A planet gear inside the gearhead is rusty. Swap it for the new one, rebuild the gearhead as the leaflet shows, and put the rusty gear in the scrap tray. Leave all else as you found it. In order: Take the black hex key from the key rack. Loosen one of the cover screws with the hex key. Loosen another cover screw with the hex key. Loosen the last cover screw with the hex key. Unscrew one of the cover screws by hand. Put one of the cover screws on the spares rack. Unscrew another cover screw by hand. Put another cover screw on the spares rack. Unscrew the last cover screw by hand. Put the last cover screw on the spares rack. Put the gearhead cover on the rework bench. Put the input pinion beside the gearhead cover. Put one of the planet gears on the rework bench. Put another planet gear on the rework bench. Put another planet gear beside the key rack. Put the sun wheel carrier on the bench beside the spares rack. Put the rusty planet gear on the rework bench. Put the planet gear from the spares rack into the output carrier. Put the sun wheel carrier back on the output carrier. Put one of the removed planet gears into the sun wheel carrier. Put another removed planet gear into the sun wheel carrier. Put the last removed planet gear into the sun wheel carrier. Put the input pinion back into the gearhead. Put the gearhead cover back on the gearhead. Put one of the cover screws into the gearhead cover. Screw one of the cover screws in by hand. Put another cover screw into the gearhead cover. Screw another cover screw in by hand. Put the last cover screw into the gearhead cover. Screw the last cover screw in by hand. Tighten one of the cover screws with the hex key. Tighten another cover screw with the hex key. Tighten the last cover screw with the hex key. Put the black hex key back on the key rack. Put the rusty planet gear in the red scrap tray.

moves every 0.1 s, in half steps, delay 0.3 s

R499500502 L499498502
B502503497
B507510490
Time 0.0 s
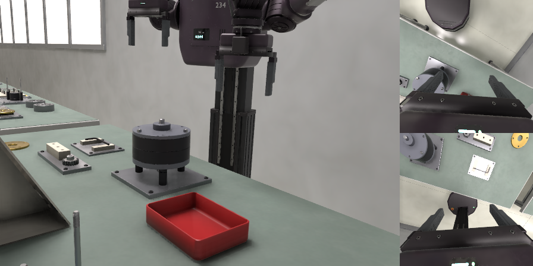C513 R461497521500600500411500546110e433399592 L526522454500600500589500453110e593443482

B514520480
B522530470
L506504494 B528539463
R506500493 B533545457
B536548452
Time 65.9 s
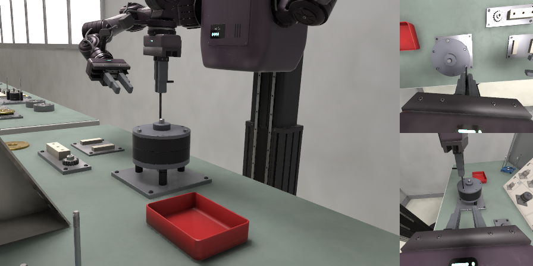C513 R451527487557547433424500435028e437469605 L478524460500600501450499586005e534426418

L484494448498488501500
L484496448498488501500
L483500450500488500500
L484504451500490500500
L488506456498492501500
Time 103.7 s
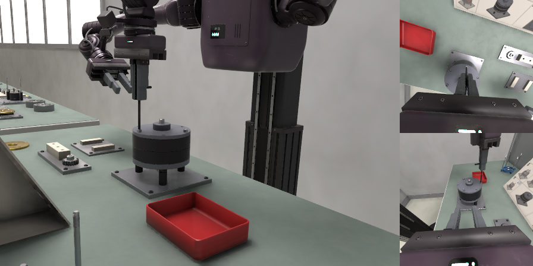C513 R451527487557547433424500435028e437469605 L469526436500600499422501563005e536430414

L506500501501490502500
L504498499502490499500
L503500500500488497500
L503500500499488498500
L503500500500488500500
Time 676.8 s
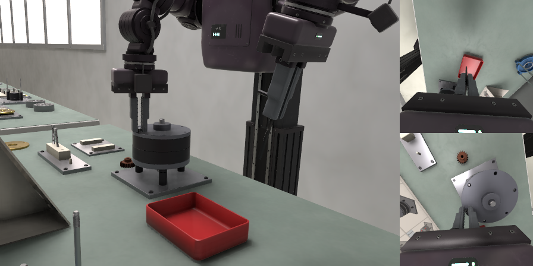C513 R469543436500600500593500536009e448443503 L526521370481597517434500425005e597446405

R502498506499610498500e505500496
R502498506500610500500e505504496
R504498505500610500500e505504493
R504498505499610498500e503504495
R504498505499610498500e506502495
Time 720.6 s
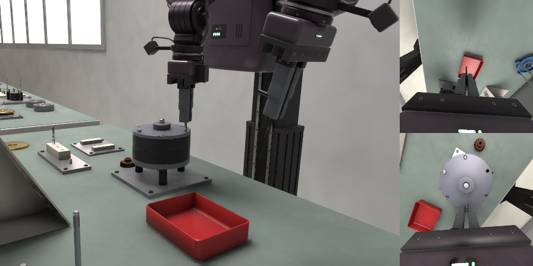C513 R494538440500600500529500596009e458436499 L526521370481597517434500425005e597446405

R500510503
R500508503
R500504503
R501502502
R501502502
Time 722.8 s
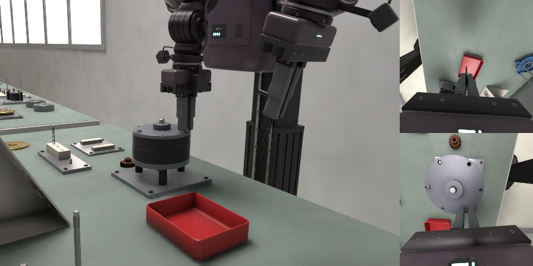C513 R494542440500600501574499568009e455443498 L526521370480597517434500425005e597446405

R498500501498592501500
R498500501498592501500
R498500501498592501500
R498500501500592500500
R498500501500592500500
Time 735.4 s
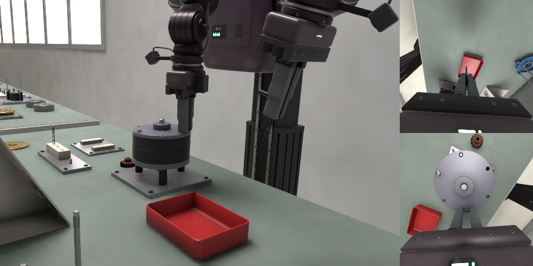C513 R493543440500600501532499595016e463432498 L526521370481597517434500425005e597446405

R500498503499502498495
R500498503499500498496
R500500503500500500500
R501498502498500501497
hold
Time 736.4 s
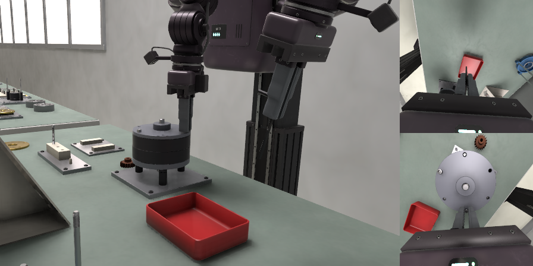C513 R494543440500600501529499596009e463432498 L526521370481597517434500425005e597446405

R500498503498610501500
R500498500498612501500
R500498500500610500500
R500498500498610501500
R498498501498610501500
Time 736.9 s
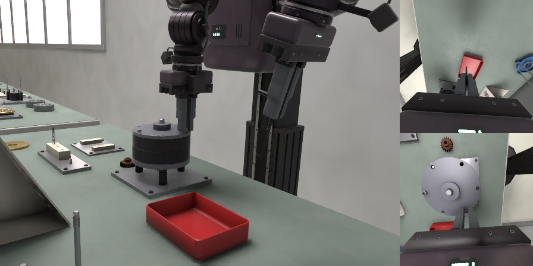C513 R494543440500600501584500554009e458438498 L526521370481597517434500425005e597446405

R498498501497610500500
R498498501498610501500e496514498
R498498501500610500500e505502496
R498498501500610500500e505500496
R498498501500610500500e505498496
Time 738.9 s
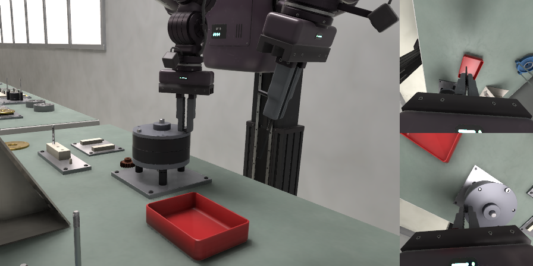C513 R494543440501600500404500529009e452450497 L526521370481597517434500425005e597446405

hold
hold
hold
R501498504500498500500
R501498504500488500500
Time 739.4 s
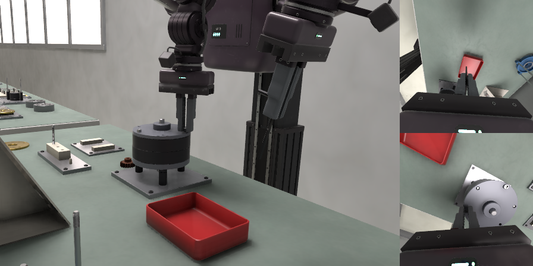C513 R494543440500600500406500533009e452450497 L526521370481597517434500425005e597446405

R501500504500472500500
R501500504500444500500e515480496
R500500503500412500500
R500498503500394500500
R502498503500390500500e520468497
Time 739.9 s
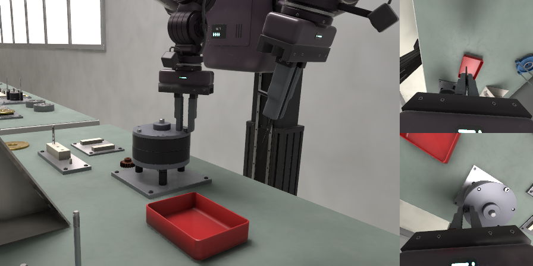C513 R494543440500600500403500523016e452449498 L526521370481597517434500425005e597446405

R500498503500390500500
R500498503499390498500e524466498
R501500504499392498500
R501498504500392500500
R500498503500390500500
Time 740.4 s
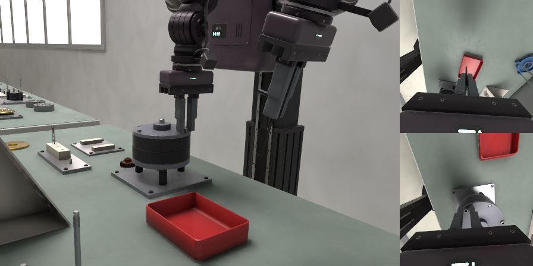C513 R494543440500600501418500442016e457440497 L526520370481597517434500425005e597446405

R500498503499390498500e514490499
R500498503499390498500e502500499
R498498504498390501500e500506497
R500498503498390501500e500506497
R501498504500390500500e503502498
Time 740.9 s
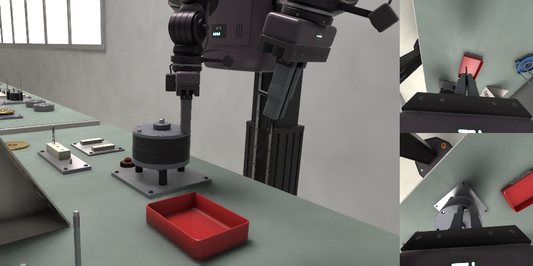C513 R494543440500600501519501402016e462433498 L526521370481597517434500425005e597446405

R501498502499392498500e505500496
R502500503499390498500e502504496
R501500504500390500500e502506496
R498498504500390500500e505502496
R500498503500390500500e505500496
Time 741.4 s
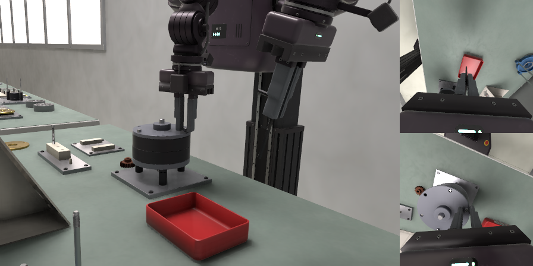C513 R493543440500600500595500468016e462433498 L526521370481597517434500425005e597446405

R501498504500390500500e503504498
R501498504500390500500e500506497
R500498503500392500500e503502498
R500498503499424498500
R500500503500468500500
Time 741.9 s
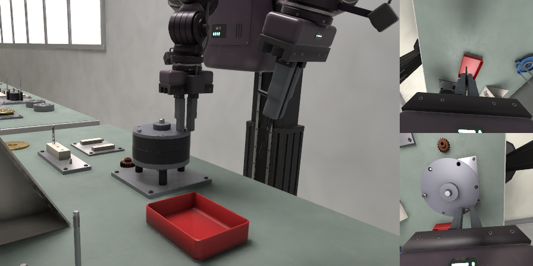C513 R494543440500600501575500566016e462433498 L526521370481597517434500425005e597446405

R500498503500494500500
R501498502500500500495
hold
R500498503500502500495
hold
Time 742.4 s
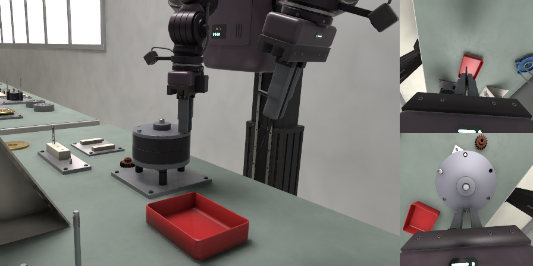C513 R494543440500600501529499596016e463432498 L526521370481597517434500425005e597446405

R501500504500500500504
R500500503500500500504
R500500503499500498504
hold
R500500503498502501500
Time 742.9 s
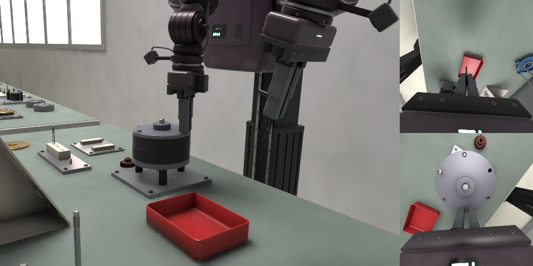C513 R494543440500600501530499596010e463432498 L526521370481597517434500425005e597446405

R500500503498534501500
R501500502500578500500
R501500502500602500500
R500498500500608500500
R500498500500610500500
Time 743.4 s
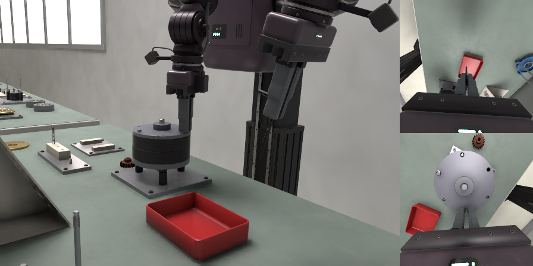C513 R494543440500600500533500594009e462433498 L526521370481597517434500425005e597446405

R500498500498612501500
R500498500498610501500
R498498501500610500500
R498498501500610500500
R498498501498610501500e498514497
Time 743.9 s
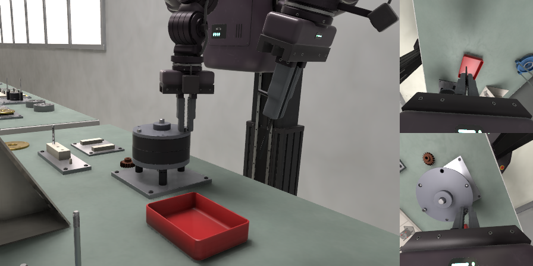C513 R494543440500600501599500515009e456443497 L526521370481597517434500425005e597446405

R498498501498612501500e505502496
R498498501500610503500e505500496
R498498501501610502500e506498495
R498498501500610500500e505500496
R498498501498610501500e504498499
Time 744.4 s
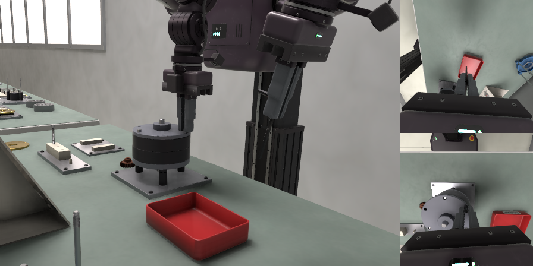C513 R494543440501600500563500422009e453449497 L526521370481597517434500425005e597446405

R498498501498610501500e506500498
R497498502501610502500e505500496
R497498502500610500500e505498496
R497498502498610501500e503500498
R500498503500610503500e505498496
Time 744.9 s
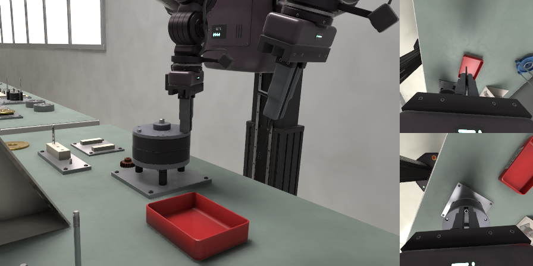C513 R494543440500600500464500407009e453449497 L526521370481597517434500425005e597446405

R500498503501610502500e503506495
R500498503500610500500e502508496
R500498503500588500500e502502499
R500498503500556500500
R500498503500530500500
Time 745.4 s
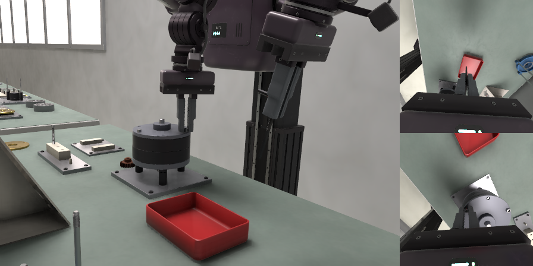C513 R494543440500600501401500485009e453449497 L526521370481597517434500425005e597446405

hold
hold
R500498503498500501514
R500498503498500501507
hold
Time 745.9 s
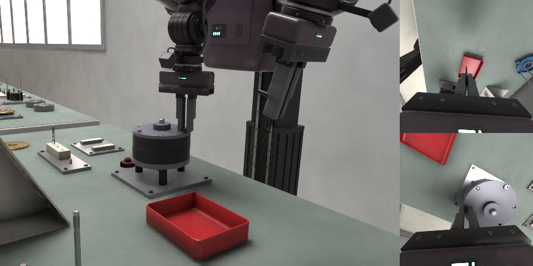C513 R494543440500600501406500533009e453450497 L526521370481597517434500425005e597446405

hold
hold
hold
hold
R501498504500490500500
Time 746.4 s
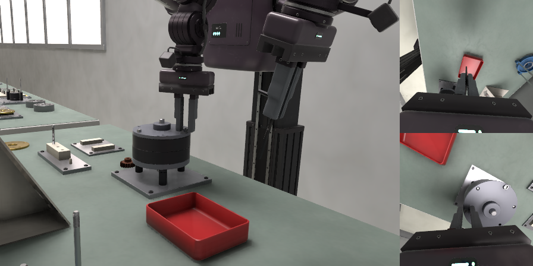C513 R494543440500600500406500533023e452450497 L526521370481597517434500425005e597446405

R501500504500472500500
R501500504500442500500e512484498
R500500503499412498500
R500498503500396500500e517468499
R500498503500390500500
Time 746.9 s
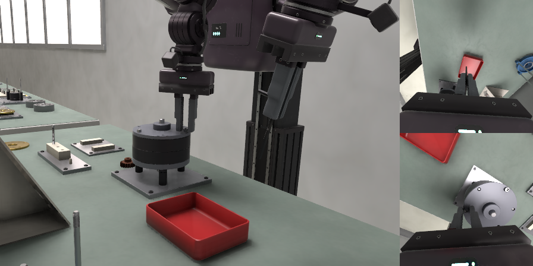C513 R494543440500600500404500527016e453449497 L526521370481597517434500425005e597446405

R501498504500390500500
R501498504500390500500e524468498
R500498503500390500500
R500498503499390498500e527468499
R500498503499390498500
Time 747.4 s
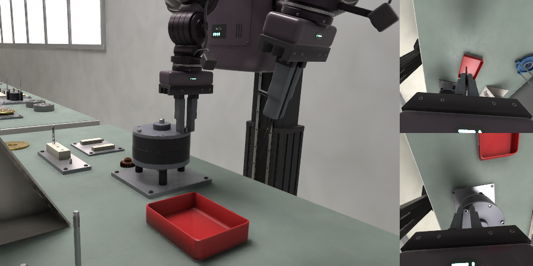C513 R494543440500600500424500434016e457441497 L526521370481597517434500425005e597446405

R501498504500390500500e516486497
R501498504500390500500e505502496
R500500503499392498500e500506497
R500500503499392498500e503504498
R500498503500390500500e505502496
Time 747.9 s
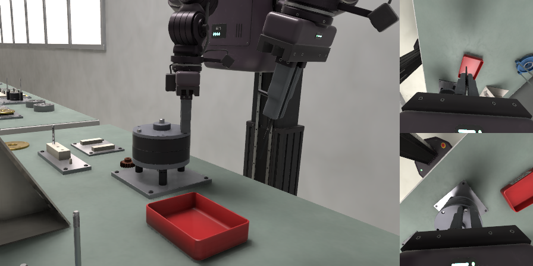C513 R494543440500600501520500402016e463433498 L526521370481597517434500425005e597446405

R500498503500390500500e503504495
R500498503499390498500e500504497
R501498504499390498500e503502498
R500498503498390501500e506500498
R500498503498390501500e505504496
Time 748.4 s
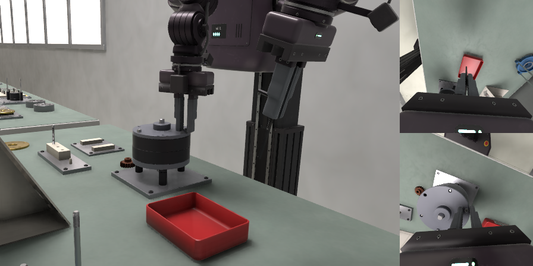C513 R493543440500600501595500468016e463433498 L526521370481597517434500425005e597446405

R501498504500390500500e500504497
R501500504499392498500e502502496
R500500503499392498500e502504496
R500498503500424500500e500508497
R501498502500468500500
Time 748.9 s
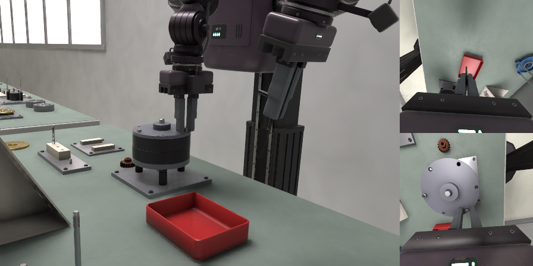C513 R494543440500600500575500566016e463433498 L526521370481597517434500425005e597446405

hold
R501498504500500500495
hold
R500498503500502500495
hold
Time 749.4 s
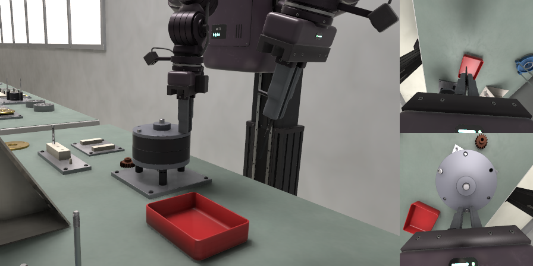C513 R494543440500600500529500596016e462433498 L526521370481597517434500425005e597446405

R500500503500500500497
hold
R500500503500500500497
hold
hold
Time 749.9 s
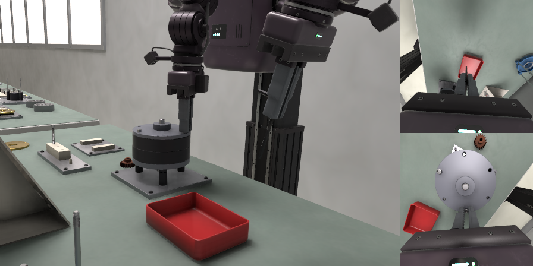C513 R494543440500600501530499596009e462433498 L526521370481597517434500425005e597446405

R500500503498532501500
R500500503498578501500
R500500503500604500500
R500500503500610500500
R500500503500610500500
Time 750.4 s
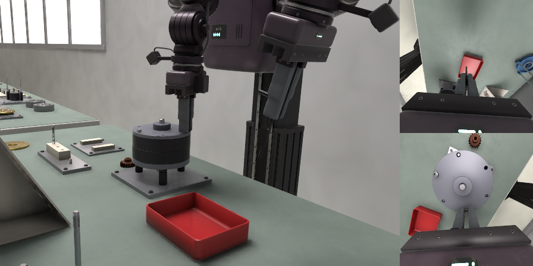C513 R494543440500600500546500589009e462434498 L526521370481597517434500425005e597446405

R498500501500610500500
R498500501500610500500
R498500501498610501500
R498500501498610501500e495524497
R498500501500610500500e502508496
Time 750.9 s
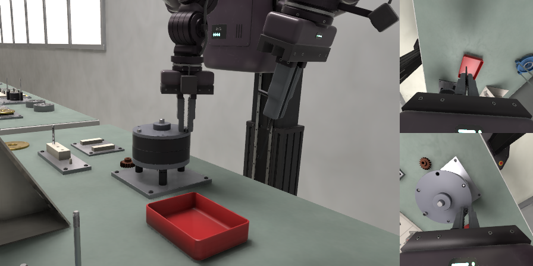C513 R494543440500600501600500505009e455444497 L526521370480597517434500425005e597446405

R498500501500610500500e505498496
R498500501500610503500e502504496
R498500501500610503500e503504498
R498500501500608500500e503504498
R498498501500608500500e503500498
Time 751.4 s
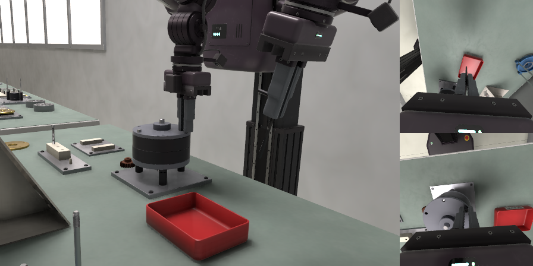C513 R494543440501600500554500416009e453448497 L526521370480597517434500425005e597446405

R498498504500610500500e503500498
R498498504500610503500e505500496
R498498504500610503500e507498497
R500498503500610500500e505500496
R500498503500610500500e505498496
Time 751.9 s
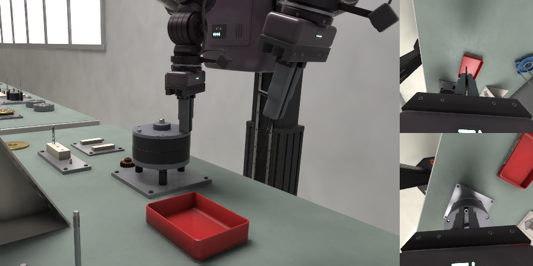C513 R494543440501600500464501407009e453449497 L526521370481597517434500425005e597446405

R500498503500610500500e502506496
R500498503500610500500e502508496
R500498503500588500500e505502496
R498498504500556500500
R498498504500530500500
